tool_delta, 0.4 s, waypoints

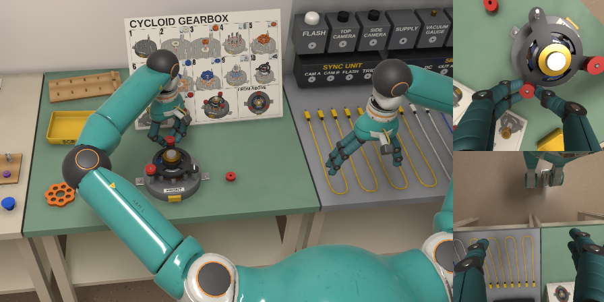R 332 875 815, 0 100 0, -99 0 -13, 126, tips 0 -75 146, 12 74 147, -12 74 147. L -108 993 993, 2 100 3, -75 3 -66, 16, tips 0 17 145, 12 -16 146, -12 -16 146. Base. Camera 1081, 3 72 69, 100 -4 0

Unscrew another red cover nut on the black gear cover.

R500500500 L500499499500502546506t500504501i500496500m500496500
